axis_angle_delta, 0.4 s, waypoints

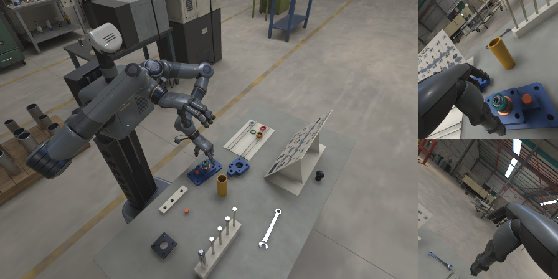R 538 -118 1332, 50 1 -86, 86 0 50, 96, tips 17 -13 122, 29 106 123, 6 107 125, -18 107 121. L 438 78 884, 7 0 -100, -100 7 -7, 70, tips 16 12 122, 29 -105 124, 6 -44 75, -13 -40 66. Base. Camera 863 -628 1839, -35 62 -70, 90 44 -6

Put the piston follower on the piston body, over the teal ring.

left position: 1.4 5.4 1.7; gripper: 4.3; thumb: 0.1 -2.1 0.2; index: -0.1 1.6 0.1; middle: 0.0 0.0 0.0; ring: 0.0 0.0 -0.1
